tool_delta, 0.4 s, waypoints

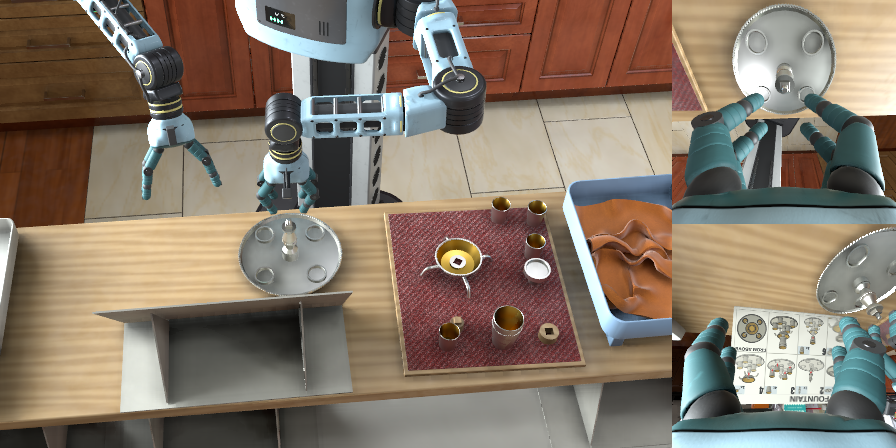R -286 1319 1155, 12 88 -46, 97 0 24, 112, tips 19 -66 131, 19 66 131, -19 66 131, -19 -66 131. L -87 1370 1156, 0 100 0, -100 0 -5, 41, tips 19 29 131, 19 -28 130, -19 -27 131, -19 27 131. Base. Camera 1525, 0 78 63, 100 0 0

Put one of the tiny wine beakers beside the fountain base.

R500500500t500500500i500500500m500500500r500500500 L502360497500500499500t500500500i500500500m500500500r500500500 B500500500
